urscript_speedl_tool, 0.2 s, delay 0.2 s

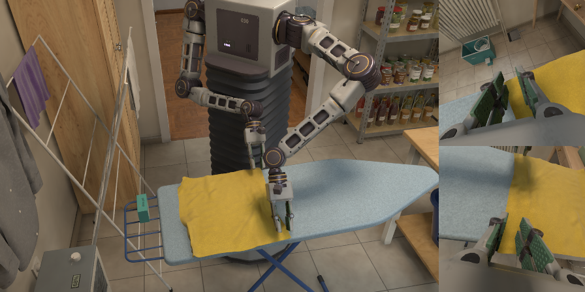R 122 992 1216, 7 71 -70, -100 1 -9, 26. L 183 995 889, 9 75 -66, -99 0 -13, 26. Camera 1917, -2 59 81, 100 3 0

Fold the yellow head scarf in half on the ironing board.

speedl(in_tool([-0.012, 0.002, 0.015, 0.00, 0.00, 0.00]), a=5) # right
rq_move(196) # right
speedl(in_tool([-0.013, -0.006, 0.011, 0.00, 0.00, 0.00]), a=5) # left
rq_move(195) # left
